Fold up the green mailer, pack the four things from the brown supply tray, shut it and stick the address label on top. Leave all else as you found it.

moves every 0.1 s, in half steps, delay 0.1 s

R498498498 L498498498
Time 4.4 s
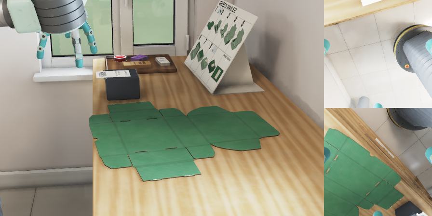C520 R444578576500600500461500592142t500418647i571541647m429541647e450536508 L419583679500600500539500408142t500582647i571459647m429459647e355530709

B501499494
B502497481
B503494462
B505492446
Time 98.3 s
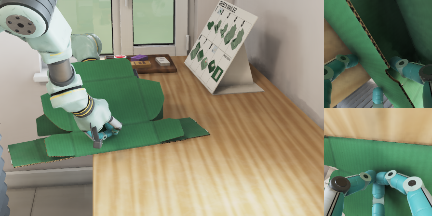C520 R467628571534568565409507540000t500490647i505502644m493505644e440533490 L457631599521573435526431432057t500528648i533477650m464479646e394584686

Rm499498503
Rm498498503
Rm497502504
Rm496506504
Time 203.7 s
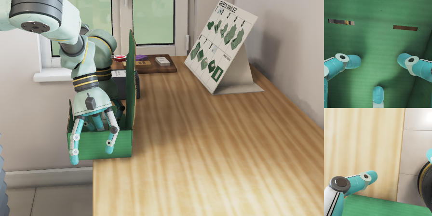C520 R467627538527592470412535530104t500490647i570543647m420538644e442533498 L460636592501600500574499567060t500540646i531482645m467481645e421574651

R501494488492500498500
R501494488492500498500
hold
hold
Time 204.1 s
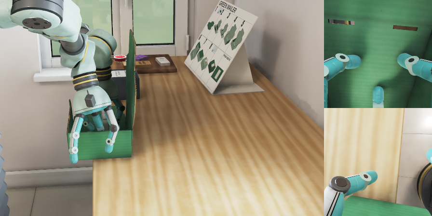C520 R467626537527591467412537529106t500490647i570543647m417539643e442532500 L460636592501600500574499567060t500540646i531482645m467481645e421574651

hold
Rm510499504
Rm509502503
hold
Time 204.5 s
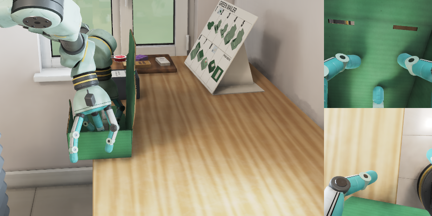C520 R467626537527590466412537529108t500490647i570543647m416541641e442532500 L460636592501600500574499567060t500540646i531482645m467481645e421574651

hold
R497500495496498501500m510499504
Rm509500504
hold
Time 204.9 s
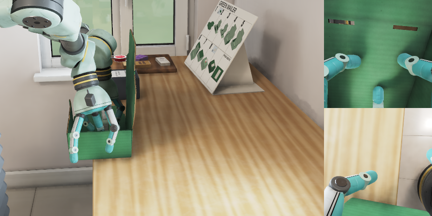C520 R467626537527590466412538529109t500490647i570543647m415543640e442532500 L460636592501600500574499567060t500540646i531482645m467481645e421574651

Rm509500504
hold
Rm509501503
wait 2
Ri498496500m503502502
Rm515495508
Ri497497500
Ri495497500m515494508
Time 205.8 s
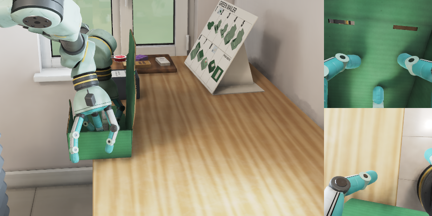C520 R467626536527590465412538529107t500490647i568540647m415546639e442532500 L460636592501600500574499567060t500540646i531482645m467481645e421574651

Ri495497500
R499500496i494496500
Ri494496500
Ri493496500
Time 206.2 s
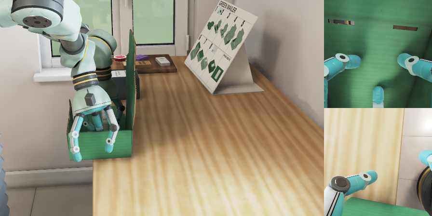C520 R467626537527590466412537528101t500490647i562536647m417545640e442532500 L460636592501600500574499567060t500540646i531482645m467481645e421574651

hold
hold
hold
R499500496500500500500
R498498498500502502500
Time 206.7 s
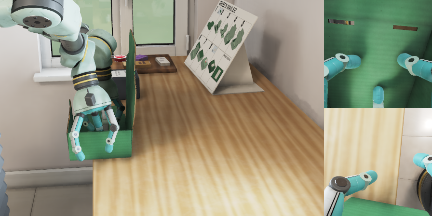C520 R467626537527590466412537528096t500490647i556532647m417545640e442532500 L460636592501600500574499567060t500540646i531482645m467481645e421574651

R498500500502504502500
R497500503503506503500
R497500505505508503500
R494498507507508504500
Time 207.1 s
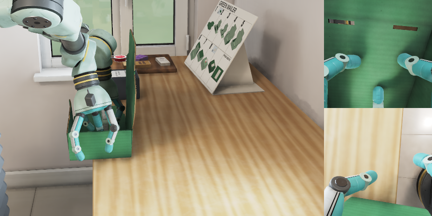C520 R467626537525591467412536531095t500490647i556532647m419545641e442532500 L460636592501600500574499567060t500540646i531482645m467481645e421574651

R494498509507508504500
R495498511507508504500m509496505
R497500512507508504500m509497505
R497500512507508504500m509497504
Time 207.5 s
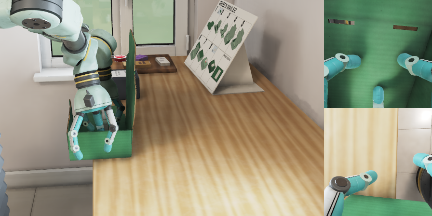C520 R466626539522593470413533537091t500490647i556532647m425543645e442532499 L460636592501600500574499567060t500540646i531482645m467481645e421574651

R495500511507508504500m509497504
R495498511507508504500m509497504
R494498511507508504500m509497504
R494498511507508504500m509497504
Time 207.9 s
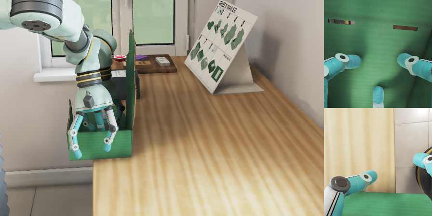C520 R465626541519594473414529542086t500490647i556532647m432541648e442533498 L460636592501600500574499567060t500540646i531482645m467481645e421574651

R494498509505506503500m509497503
R496498507503506503500m510497503
Rm510497503
Rm510497503
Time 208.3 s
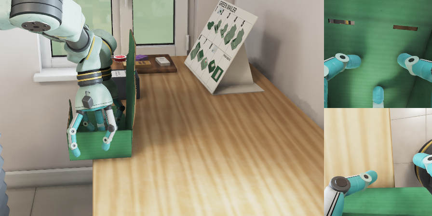C520 R464626542516596476415526547082t500490647i556532647m438539651e442533498 L460636592501600500574499567060t500540646i531482645m467481645e421574651

Rm510497503
Rm510497503
Rm510497503
Rm511496503
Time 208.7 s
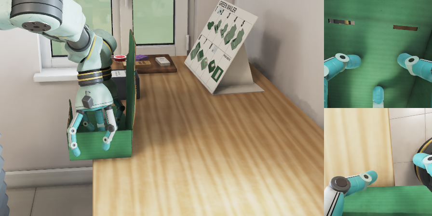C520 R464626543515596476416525547079t500490647i556532647m443538653e442533498 L460636592501600500574499567060t500540646i531482645m467481645e421574651

R498500498502500502500m512496503
R498498498501504504500m512496503
R497496497505510507500
R497494497506516511500
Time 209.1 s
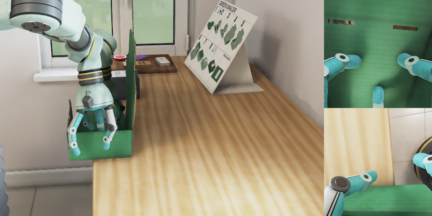C520 R464626543514596477416524548078t500490647i556532647m445538654e442533498 L460636592501600500574499567060t500540646i531482645m467481645e421574651

R495492495507520516500
R495492495508522518500m510496502
R493492494508522518500m511496502
R495490497509522516500m512495502
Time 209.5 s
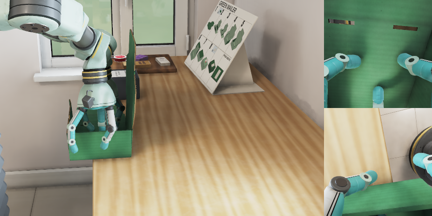C520 R464625543505598480420516557076t500490647i556532647m448538654e442534496 L460636592501600500574499567060t500540646i531482645m467481645e421574651

R495490497509522516500
R495490497509524516500
R495490497508524518500m509495502
R495492497508524518500m510495502
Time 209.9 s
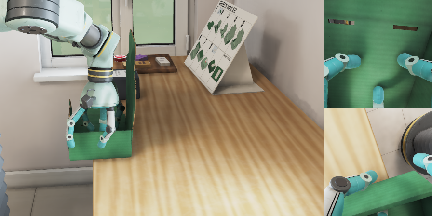C520 R462624543493599485427505568074t500490647i556532647m453539655e441534494 L460636592501600500574499567060t500540646i531482645m467481645e421574651

R494492499507524516500m511495502
R494492501505526515500m512495502
R494492501503526513500
R496492501503526515500
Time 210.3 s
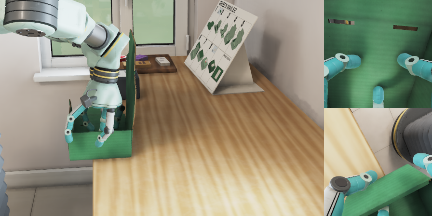C520 R461623543482598492437495577071t500490647i556532647m458538656e441535492 L460636592501600500574499567060t500540646i531482645m467481645e421574651

R496494501503526513500m506496501
R495494503503528515500
R495494503503528513500
R497492505503528513500
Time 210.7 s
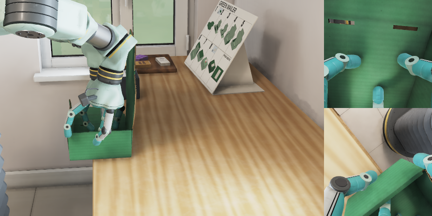C520 R460622544474596497450489586069t500490647i556532647m463538656e441536492 L460636592501600500574499567060t500540646i531482645m467481645e421574651

R497494505502528511500e500516498
R496494507500528508500e499518494
R494496507499528506500
R494496509497530503500
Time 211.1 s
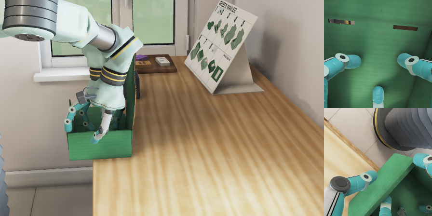C520 R460621545467594503465485592068t500490647i556532647m465538656e441537491 L460636592501600500574499567060t500540646i531482645m467481645e421574651

R494498511497530503500
R492498510495532503500
R494496511497528503500
R498498510498526502500
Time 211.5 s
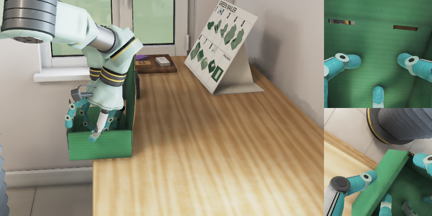C520 R459621547466594508481485597066t500490647i556532647m468537656e440537490 L460636592501600500574499567060t500540646i531482645m467481645e421574651

R506502510498520498500
R512504509499514496500
R515506507499506494500
R513506507499502494500
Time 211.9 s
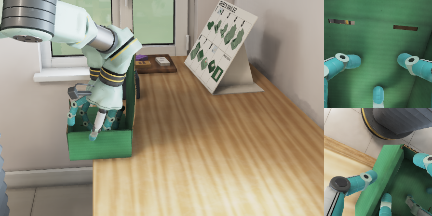C520 R459621548468594511494486599066t500490647i556532647m468537657e440537490 L460636592501600500574499567060t500540646i531482645m467481645e421574651

R509504504
R505502503501502496500
hold
hold
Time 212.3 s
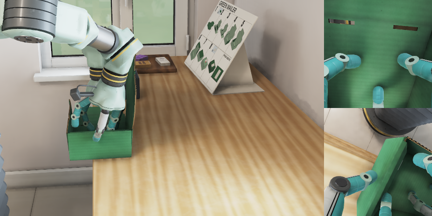C520 R461622549470595511494486599065t500490647i556532647m468536657e441537490 L460636592501600500574499567060t500540646i531482645m467481645e421574651

hold
R500502500498500498500
R500504502495500495500
R500510502494500489500
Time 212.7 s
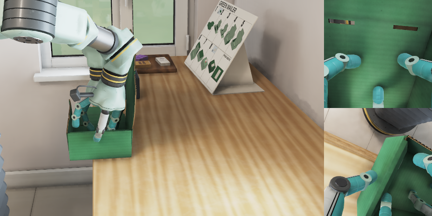C520 R462622549471595512495486599065t500490647i556532647m468536657e440538490 L460636592501600500574499567060t500540646i531482645m467481645e421574651

R499514504493500486500
R497516503491500484500
R497516505492500482500
R498516508492500482500
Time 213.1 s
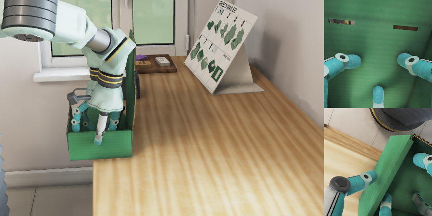C520 R462625549479597508494490599066t500490647i556532647m468537657e440537491 L460636592501600500574499567060t500540646i531482645m467481645e421574651

R498518510492500482500
R498520508492498482500e505494524
R498520508493496484500
R499522506493494484500
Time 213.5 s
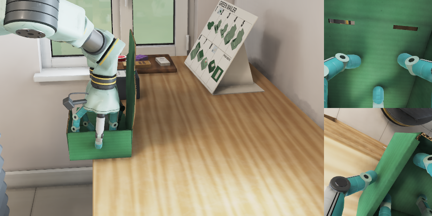C520 R462628551490599504492495600066t500490647i556532647m467536657e441535493 L460636592501600500574499567060t500540646i531482645m467481645e421574651

R501522506495494487500
R501524504495494487500
R499524504
R499520504497498493500t500501499
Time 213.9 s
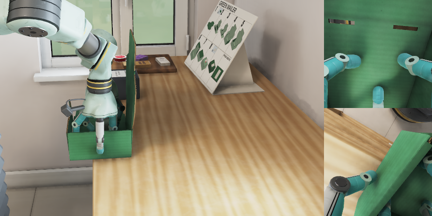C520 R462632551497600500488499599066t500490647i556532647m467536657e442535495 L460636592501600500574499567060t500540646i531482645m467481645e421574651

R497516503499500496500
hold
Rt500502498
Rt500503499 L493518503
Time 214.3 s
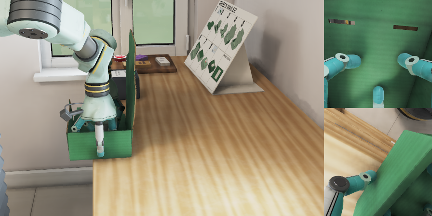C520 R462634552501600500488500599066t500489647i555532647m467535657e442536496 L460636592501600500574499567060t500541646i531482645m467481645e421574651

hold
hold
Rt500499500i497498500m529467490
R498504502
R498504500i497498500
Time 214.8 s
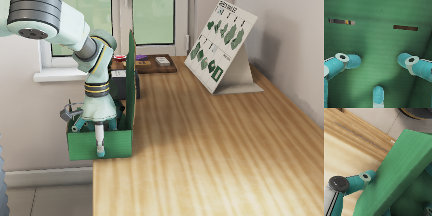C520 R463633552501600501488499599059t500487647i554532647m475528657e442537496 L460636592501600500574499567060t500541646i531482645m467481645e421574651

Ri497498500
R495500493t500503499i496498500
Ri496498500
Ri496498500
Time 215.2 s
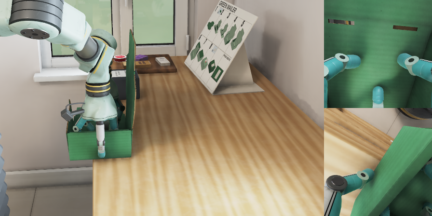C520 R463634553501600501488499599051t500485648i550529647m484522653e442537496 L460636592501600500574499567061t500540646i531481645m467481645e421574651

Ri496498500
R497498495i496498500
Ri496497500
R497496495i496497500
Ri496497500
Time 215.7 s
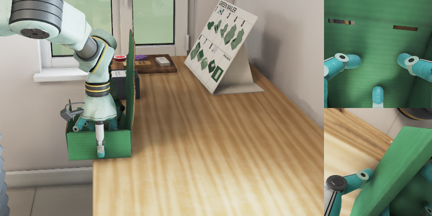C520 R463634553500600501488500599046t500485648i545526647m484521653e442537497 L460636592501600500574499567061t500540646i532481645m467481645e421574651

Ri496498500
R499496494i496498500
R499494494i496498500
Ri496497500
Ri496497500
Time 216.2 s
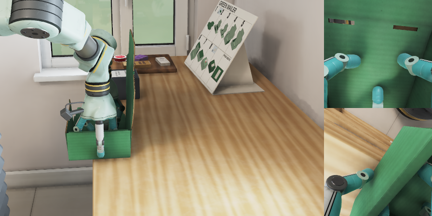C520 R462634553500600500488500599042t500485648i540523647m485520653e442536497 L460636592501600500574499567061t500540646i532481645m467481645e421574651

Ri496497500
Ri495498500
Ri495497500
hold
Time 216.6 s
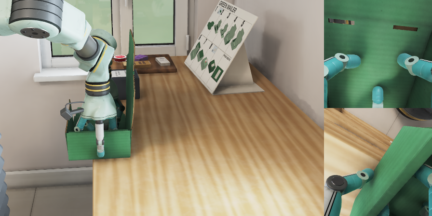C520 R462633553500600500488500599037t500485648i535521647m486520653e442536497 L460636592501600500574499567061t500540646i532481645m467481645e421574651

Ri495497499
Ri495497499
hold
Ri496496500
hold
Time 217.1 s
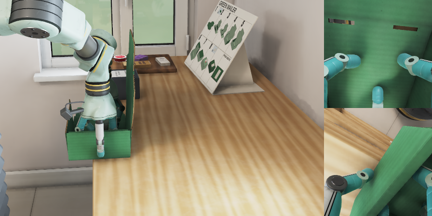C520 R462633553500600500488500599034t500484648i531519647m487519652e442536497 L460636592501600500574499567061t500540646i532481645m467481645e421574651

Ri496496500
Ri495496499
R499498494
Ri495496499
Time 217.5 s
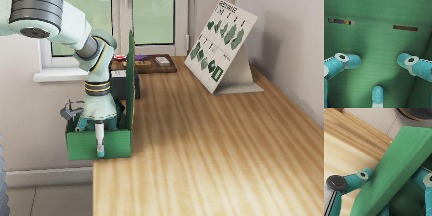C520 R462633553500600500488499599033t500484648i529519647m487518652e442536497 L460636592501600500574499567061t500540646i532481645m467481645e421574651

hold
hold
Ri496495499
hold
Rt500509496i494494498m516481490
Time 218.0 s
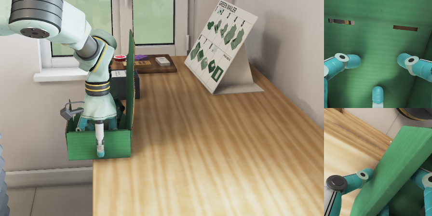C520 R462633553500600501488499599031t500484648i527518647m487518652e442536497 L460636592501600500574499567061t500540646i532481645m467481645e421574651

Rt500521489i479486490m531472477
Rt500531480i466479479m541466461
Rt500534477i468479477m539467459
R498494500t500532477i477485483m527475471
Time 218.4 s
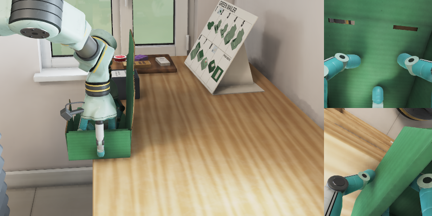C520 R462634552500600500488500599007t500489646i513509641m502508645e442536496 L460636592501600500574499567061t500540646i532482645m467481645e421574651

hold
Rm526474471
hold
hold
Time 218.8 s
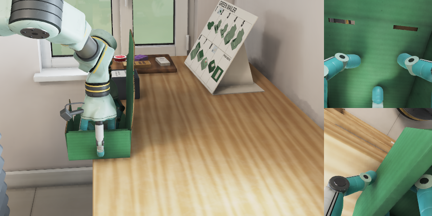C520 R462634552500600500489500599006t500490646i512509641m502508645e442536497 L460636592501600500574499567061t500540646i532482645m467481645e421574651

hold
hold
Rt501531477m525473471
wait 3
R498496500t501531477m524472472
R498498500
Rt501531476
R498500500t501531476
R500502500t501531477m523472473
R500504500t501531477m523471473
Rt502531477
R500508500t502531477
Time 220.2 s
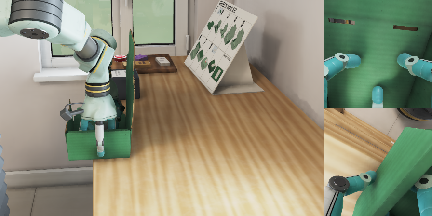C520 R463634552500600500489500599006t500490646i512509641m502508645e442537497 L460636592501600500574499567061t500540646i532482645m467481645e421574651

R500510500t502531476
R498510500t502531476m522471473
R498510502t502531476m522470474
Rt502531476
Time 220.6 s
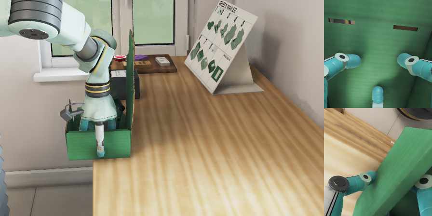C520 R463634552500600500489500599006t500490646i512509641m502508645e442537497 L460636592501600500574499567061t500540646i532482645m467481645e421574651

Rt502531476m521470474
Rt502532476
Rt502532476
Rt502532476m520470475
Rt502532476
R498510500t503532476
R498510498t503532475
Rt503532475
R499512496t503532475m519469476
R499514494t503532475
R500514492t503532475m518469476
Rt503532475
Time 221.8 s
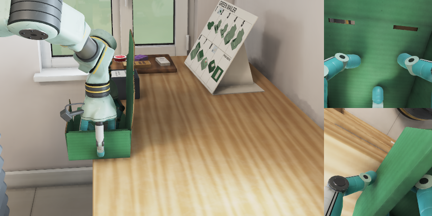C520 R463634552500600500489500599006t500490645i512509641m502508645e442537496 L460636592501600500574499567061t500540646i532482645m467481645e421574651

R500516492t503532475
R500516490t503532475m518468477
R500518490t503532475m517468477
Rt500529480m530473465
hold
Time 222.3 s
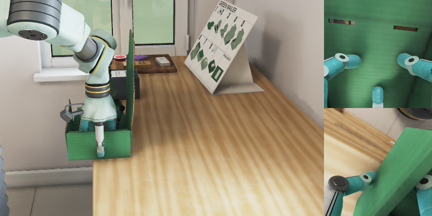C520 R463634552500600501489499599006t500491645i512510641m502509645e442537496 L460636592501600500574499567061t500540646i532481645m467481645e421574651

R500518490
hold
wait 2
R500518492
R499516494
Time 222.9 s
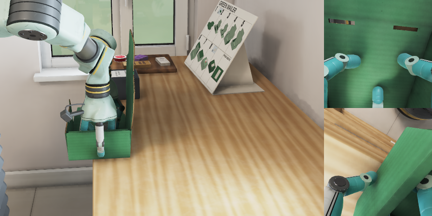C520 R463634552500600501489499599007t500491645i512510641m503509645e442537496 L460636592501600500574499567061t500540646i532481645m467481645e421574651

R499514496
R499512496
R499510496
R498510498
R498508498
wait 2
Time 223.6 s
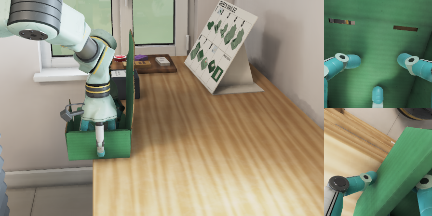C520 R463634552500600500489500599007t500491645i512510641m503509645e442537496 L460636592501600500574499567061t500540646i532482645m467481645e421574651

Rt500524484i483487488m524475473
Rt500520488i489491493m519478480
Rt500517491i493493496m516480484
Rt500515493i495494498m513482488
Rt500513493i497495498m511483489
R498510498t500512494i498496500m509484491
Ri499497499
Rt500511495i499497500m508485492
Ri500497500m507485493
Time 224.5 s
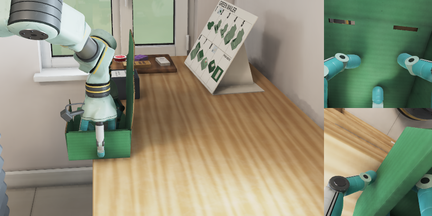C520 R463634552500600500489500599009t500490646i514510642m503509645e442537496 L460636592501600500574499567061t500540646i532482645m467481645e421574651

Rt500510495i500498500
Rm506485493
hold
Rm505486494
hold
Ri500498500
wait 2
R498506498t500505498i500499500m503494498
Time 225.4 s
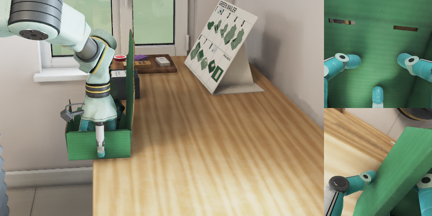C520 R463634552500600500488500599010t500490646i516511643m503510645e442537496 L460636592501600500574499567061t500540646i532482645m467481645e421574651

R498504498t500499500i499500500m500500501
R498502498t500498500i501501500m499500500
R498500498t500497500i502501500m497500500
R498496500t500496500i503501500m496501499
R498494500t500491500i509504501m487503500
Rt500483500i521510502m471509499
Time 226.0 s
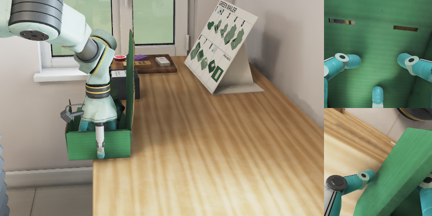C520 R463634552500600500488500599016t500486647i518513643m501512646e442537496 L460636592501600500574499567061t500540646i532481645m467480645e421574651

Rt500477500i526513503m461513498
Rt500477500i524512502m462512498
Ri513507501m481505501
Ri504502500m495500502
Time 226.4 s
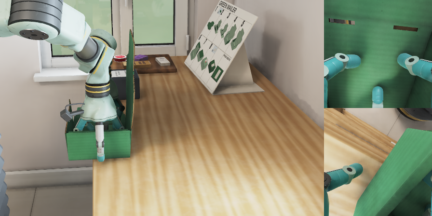C520 R463634551500600500488500599069t500463647i542525647m465523645e442537496 L460636592501600500574499567061t500540646i532482645m467480645e421574651

Ri498499500
Rt500499500i496497500m503499501
Ri494497500
Ri494496500
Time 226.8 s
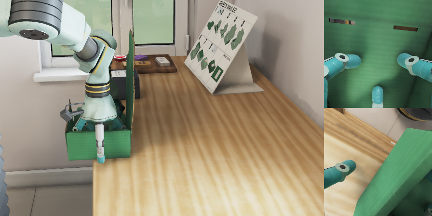C520 R463634551500600500488500599079t500455647i545526647m460523646e442537496 L460636592501600500574499567061t500540646i532482645m467480645e421574651

hold
hold
hold
R498486500
R498474500
